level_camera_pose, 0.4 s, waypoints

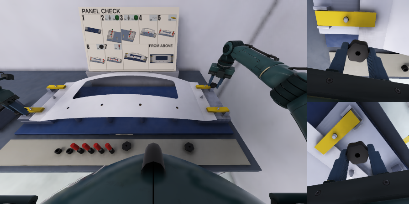R 365 373 508, 0 100 1, 88 0 -47, 35. L -624 373 305, 1 100 1, 98 -1 -19, 35. Base. Head 0 46. Camera 494, 0 72 70, 100 0 0
R591593377500600501588500453035 L344593326501600501598499481035 B500500500 E500500

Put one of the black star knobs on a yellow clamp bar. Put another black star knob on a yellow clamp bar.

R591593377501600500588500453000 L344593326501600501598499481000 B552528501
